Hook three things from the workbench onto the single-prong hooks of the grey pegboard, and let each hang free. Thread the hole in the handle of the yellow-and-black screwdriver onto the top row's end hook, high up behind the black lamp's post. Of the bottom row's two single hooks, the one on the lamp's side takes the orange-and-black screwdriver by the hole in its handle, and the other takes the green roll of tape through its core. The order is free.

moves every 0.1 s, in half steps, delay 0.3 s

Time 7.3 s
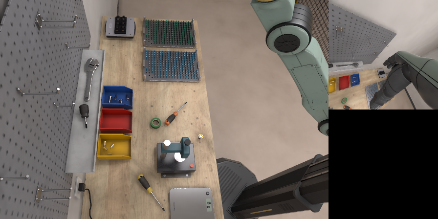C563 R514595398500600500426500567115t519487648i527625649m505626650r484626645e587607364

hold
R494510501500496498500
R484528502498490496500
R476548503497486492500t500502501i500499501m500499500r500499500
R469562507497482490500t500507502i500496501m500498500r500498500
R463576508497476490500t500501500i500499500m500499500
R461588508497474490500t500501500i500501500m500498500r500498500
R463596506495472487500t500498500i500503499m500498500
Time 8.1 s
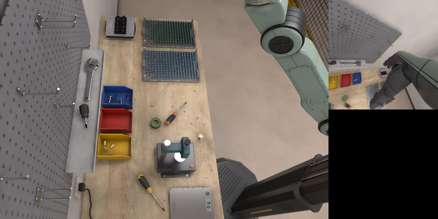C563 R511602398505600499421504561115t519489648i527624650m505625650r484625645e585610365

R465600506495470487500t500501500i500503499m500499500
R467600509495470489500r500499500
R471602509495470491500t500499500
R475604509495472491500t500502500i500498500m500497500r500498500
R477606510495472493500t500508502i500495501r500497500
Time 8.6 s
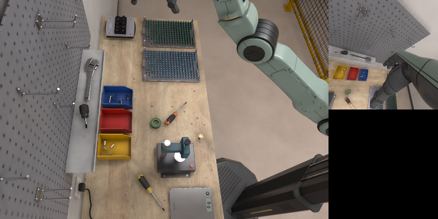C563 R500630400517598499408517535113t519491648i527622650m505623650r484623645e575630372

R479604508494472495500t500500501i500499500m500499500r500499500
R483604506494472495500t500500501i500500499m500499500r500498500
R487604507492472495500t500506501i500494501m500496500r500498500
R489606507494472495500t500499500i500499500m500498500
R491606507494474497500t500501499i500499500m500498500r500498500
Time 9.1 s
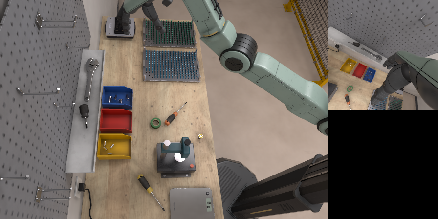C563 R495656402523597500403523510107t519494649i527619650m505621650r484621645e571647377

R495606506494474499500t500504501i500497500m500498500r500498500
R497606506494474501500t500497499i500500499
R500606504494476501500t500499499i500499500m500498500r500498500
R504606504494476501500t500499499m500498500r500498500
R506606503494476501500t500502499
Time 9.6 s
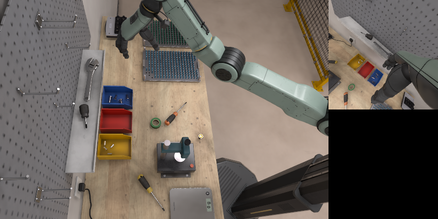C563 R492689404525597502405525481099t520497650i527615650m505616650r484617645e570672382

R508606501494478503500t500501500r500498500
R510606499495480506500t500511501i500493500m500496500r500498500
R514606499495480506500t500501500i500500499m500498500
R516604498495480506500t500499500i500501500r500498500
R518606498495480506500t500508500i500496500m500496500
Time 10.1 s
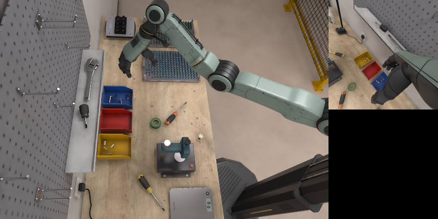C563 R493715405523597502411522461098t520498649i527614650m505614650r484615645e573688384

R519604496495480508500t500499499i500497500m500499500r500498500
R523604494495482508500t500499499i500501500r500498500
R525604493495482508500t500504500i500496500m500496500r500497500
R527602491497482510500t500501500i500498500m500498500r500498500
R529602491497484510500t500505500i500498500m500498500r500498500
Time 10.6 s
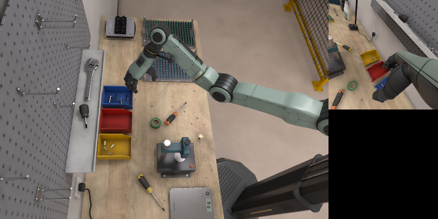C563 R498744404516599502419514443088t519503649i527610650m505610650r484612645e580709384

R533600489497486510500t500511500i500495500m500497500
R535600488497486512500t500499500i500501500m500499500
R534598485499488512500t500498500i500501500m500499500r500499500
R530594487499490510500t500494500i500501500m500501500
R523584490499494506500
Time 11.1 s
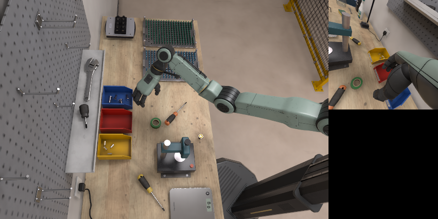C563 R505773401507600500428505431076t520511649i527605650m505607650r484609645e590728382

R515576494500496504500
R508564497
R504552500
R502534500
hold
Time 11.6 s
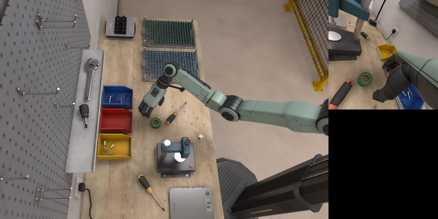C563 R512798399500600500433500426083t519505649i527607650m505607650r484608645e600741378

hold
hold
R500500500
R500504496
R508516485
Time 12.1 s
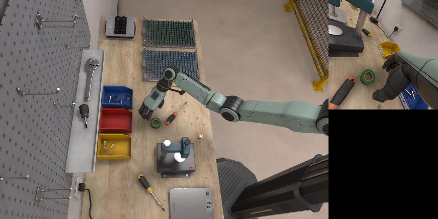C563 R512802399500600500433500426083t519505649i527607650m505607650r484608645e600742378

R515528471m500499500r500499500
R517538468t500502500i500499500
R517544470t500510500i500495500m500497500r500498500
R512544479t500501500i500499500m500499500
R507542489t500504500i500497500m500497500r500498500
R503540494t500497500i500501500m500499500
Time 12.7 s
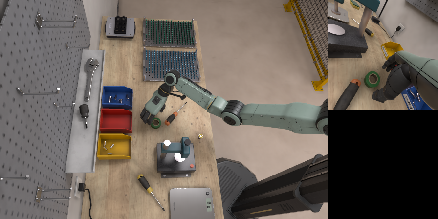C563 R514808394500600500433500426082t519506649i527606650m505607650r484608645e604746374

R500534498
R500518500i500501500
hold
hold
Rt500509500i500495500m500497500r499497500
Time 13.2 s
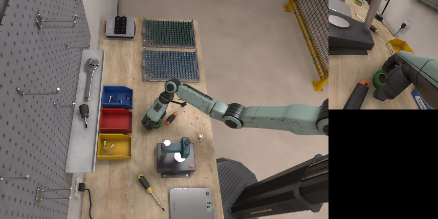C563 R516819390500600500433500426076t519509649i527604650m505604650r484605645e605748372

Rt501523498i500487499m500493499
Rt502537494i500480498m500488498
R500502500t502532493i500482498m500490499r500499500
Rt500486500i500505500m500505501
Rt500483500i500506500m500506501
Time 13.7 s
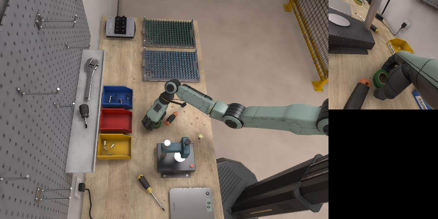C563 R516819391500600500433500426057t520521649i527596650m505599649r483603645e605748372

Rt500482500i500506500m500506501
R500500500t500488499i500505500m500502500
Rt500501500i500501500m500500501r500499500
Rt500510500i500494500m500495500r500495500
Rt500513501i500490500m500492500r500492500
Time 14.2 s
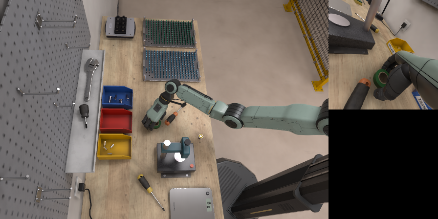C563 R516820391500600500433500426074t519509648i527602650m505601650r483602645e605748372

Rt500512501i500489500m500495500r500495500
Rt500504500i500495500m500495500r500495500
Rt500503500i500499500m500496500r500496500
Rt501509498i500494499m500497499r500494500
Rt502525496i500486498m500495499
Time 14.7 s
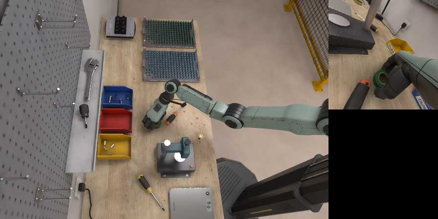C563 R516819390500600500433500426058t519517649i527594650m505595650r483595645e605748372

R500500500t503538491i499478496m500491498
R500484500t503534492i499479496
R500462500i499477495m500488497r500498500
R500444500t502528494i500480497m500489498r500497500
R500438500t502523495i500482497m501490498
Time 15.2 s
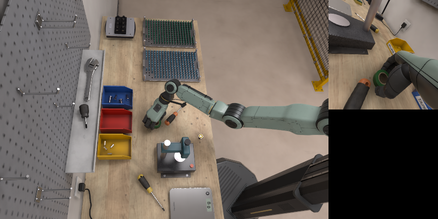C563 R516819390500600500433500426053t519521648i528593650m505593650r484589645e605748372

R500442500t501518497i500485498m501493499
R500452500t501513498i499488499m500494499
R500472500t501510499i499491499m500496499
Rt501509499i499492499
Rt501509499
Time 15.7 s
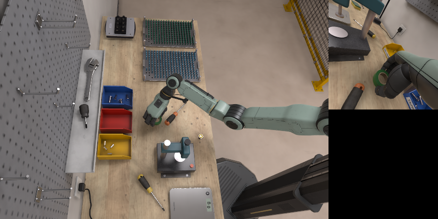C563 R516806391500600500433500426053t519520649i528593650m505592650r484586645e606750371

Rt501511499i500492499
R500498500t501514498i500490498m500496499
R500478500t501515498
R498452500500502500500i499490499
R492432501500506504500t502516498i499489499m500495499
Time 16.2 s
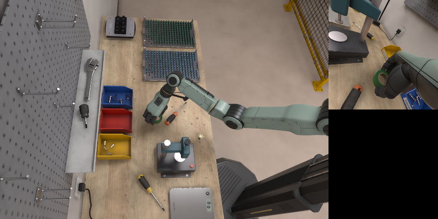C563 R516802390500600500433500426055t519518649i527592650m505592650r484586645e606749372

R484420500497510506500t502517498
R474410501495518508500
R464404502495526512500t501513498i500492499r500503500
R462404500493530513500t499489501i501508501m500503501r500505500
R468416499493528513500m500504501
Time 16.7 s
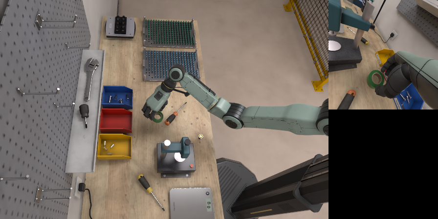C563 R514786391497600499428497430039t520529648i527585649m505588649r484586645e605749372

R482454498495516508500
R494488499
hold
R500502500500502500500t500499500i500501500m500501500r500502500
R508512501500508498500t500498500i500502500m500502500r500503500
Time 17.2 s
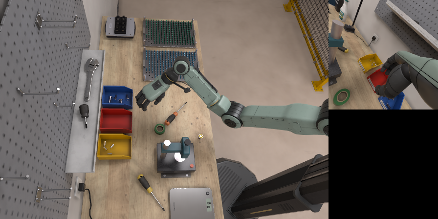C563 R506766390487599496416486448050t520522648i528591650m505591650r484591645e603747372

R516524500501516494500r500502500
R522536498501522492500t500495500i500505500m500505500r500504500
R526538499501524494500t500498500i500502500m500501500r500501500
R528540499501526494500t500496500i500504500m500504500r500504500
R530540499501526492500t500499500i500501500m500501500r500501500
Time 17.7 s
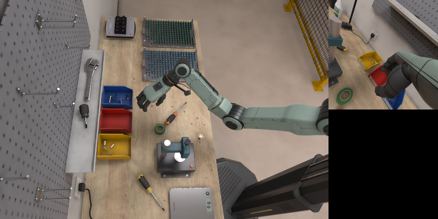C563 R508771390490599497410490457056t520519648i528593650m505594650r483594645e607751370

R532542497501524492500t500495500i500504500m500505500r500505500
R535544496501524494500t500499500i500501500m500501500r500501500
R537550496501524494500t500496500i500504500m500504500r500504500
R537558496501522492500t500499500i499501500m500501500r500501500
R530564497501518494500t500496500i499504500m500504500r500504500
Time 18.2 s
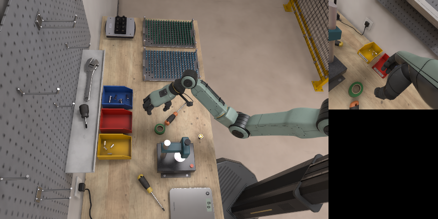C563 R516781390495600499403495478064t519515648i528598650m505598650r483599645e615758364

R520564498500512496500t500493500i500507500m500506500r500506500
R512558499502506498500m500507500r500507500
R504546498
R502526498
hold
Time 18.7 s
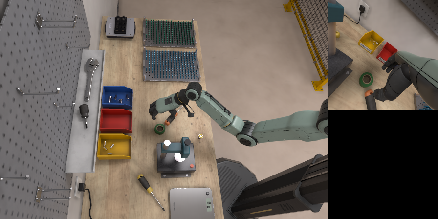C563 R524798389500600499400500494077t519509648i527604650m505604650r483605645e626764357

hold
hold
hold
R495514487
R491530473m500499500r500499500
R489540467
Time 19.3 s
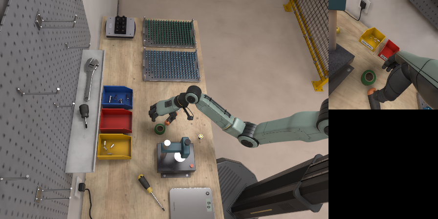C563 R525802389500600500400500495081t519506648i527606650m505607650r483608645e628766356

R491544467t500501500i500499500m500498500r500498500
R494546477
R497544488t500502500
R498538496i500499500r500499500
R500532498
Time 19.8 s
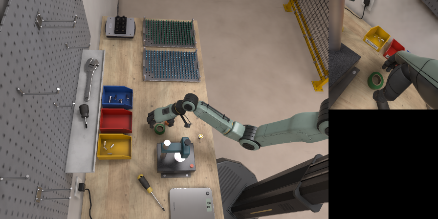C563 R522813382501600500400501495080t519507648i527606650m505605650r483606645e629767352

R500520500i500499500
hold
hold
Rt500503500i500498500m500498500r500498500
Rt500504500m500499500r500497500
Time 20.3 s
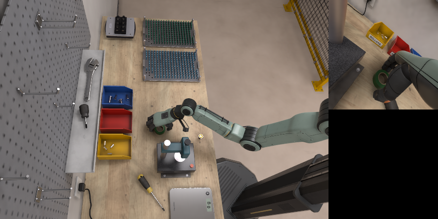C563 R522820381500600500400500495078t519508648i527604650m505605649r483605645e630767352

Rt501514500i500493500m500496500
Rt501524498i500487499m500493499
Rt501523497i500486499m500492499r500494500
Rt502530493i499480498m501488499r500491500
R500498500t503532492i499477497m501488499
R500480498t503533491i499474496m501486498r500496500
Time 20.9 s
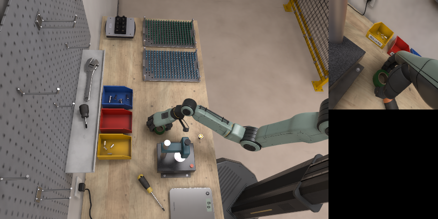C563 R522820381500600500400500495059t520521648i527598650m505600649r483602645e630767352

R500458500t503534490i499474495r500495500
R500442500t503534491i499476496
R500438500t503530492i499478496m500489498
R500444500t502526493i499481497m500490498
R498456500t502522495i499484498m500492499
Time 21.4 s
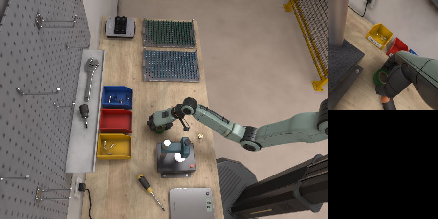C563 R522815381500600500400500495053t520524648i528596650m505596649r483592645e630767352

R498476500t501518496i499486498m501493499
R500492500t501516497i499488498m501494499
Rt501514498i500489499
Rt501516497i500488498
R500496500t501521496i499486498m501493499
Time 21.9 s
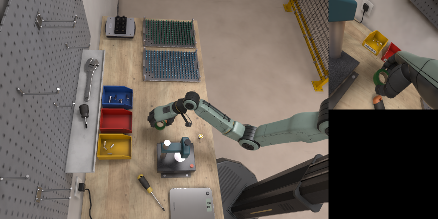C563 R522802381500600500400500495053t520523648i527596650m504595650r484590645e628766353

R498474500i499486498
R496448502500502502500t502523495i499485498m500492499r500498500
R490428503500504504500
R483418504497506506500
R471410507497510512500t502522496m501493499
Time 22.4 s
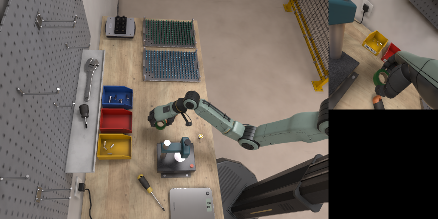C563 R522800381500600500400500495054t520522648i528595650m505595650r484590645e627766353

R461406512496514518500
R457404512496516520500t502520496
R457404512496516520500
R459406510496516522500i499486499
R461404510496514524500
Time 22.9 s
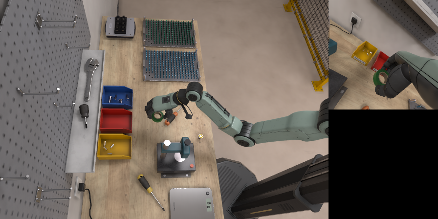C563 R515777383490600499401490503053t520523648i528595650m505595650r484588645e621763356

R463402510494514523500
R463402510494516523500t501519497i499487498
R463404508494516523500t501518497m500494499
R465404508494514523500
R467402509492514523500t501518497
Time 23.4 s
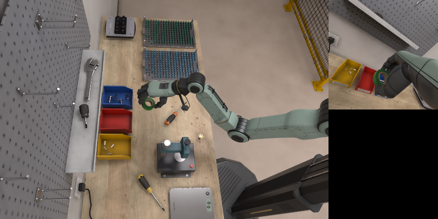C563 R503750386470595497406471518053t520522648i528595650m505595650r484588645e612757359

R467402509492514523500i499488499
R469402509491514525500
R469402509491512525500
R469402509491512525500i500488498
R469402509491512525500
